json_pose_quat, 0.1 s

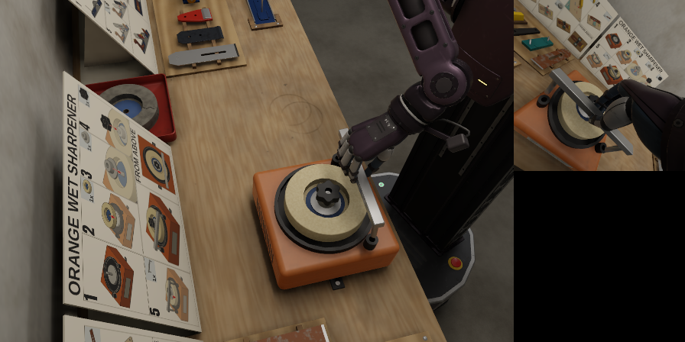R 444 61 1040, 0 0 -100, 96 -28 0, 12, tips 13 30 105, 18 56 107, 3 54 109, -10 54 103, -23 65 92. Base. Camera 841 322 1676, -32 -47 -82, -84 54 2
{"arm": {"position": [0.444, 0.061, 1.040], "rotation": [0.002, 0.801, 0.599, 0.000], "gripper": 0.012, "thumb": [0.013, 0.030, 0.105], "index": [0.018, 0.056, 0.107], "middle": [0.003, 0.054, 0.109], "ring": [-0.010, 0.054, 0.103], "little": [-0.023, 0.065, 0.092]}, "base": [0.000, 0.000, 0.000]}

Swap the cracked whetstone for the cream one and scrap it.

{"arm": {"position": [0.442, 0.060, 1.037], "rotation": [0.002, 0.800, 0.600, 0.000], "gripper": 0.000, "thumb": [0.015, 0.054, 0.094], "index": [0.017, 0.043, 0.103], "middle": [0.004, 0.043, 0.105], "ring": [-0.010, 0.053, 0.102]}}
